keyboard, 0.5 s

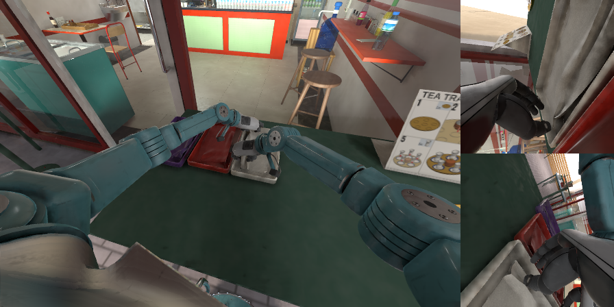R 50 479 435, 6 91 40, -96 -5 26, 24, tips 15 27 124, 21 66 125, 4 67 125. L 97 481 616, 20 76 62, -98 14 15, 23, tips 15 -28 125, 21 -66 125, 4 -66 126. Base. Head 28 46. Camera 533, 0 72 69, 100 0 0

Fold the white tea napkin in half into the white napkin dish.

R> d17 r41 s18 k3 j3 z8 thumb 0 -4 0 index 0 4 0 middle 0 3 0 L> d11 r42 s20 k3 e1 j3 z8 thumb 0 4 0 index 0 -5 0 middle 0 -3 0
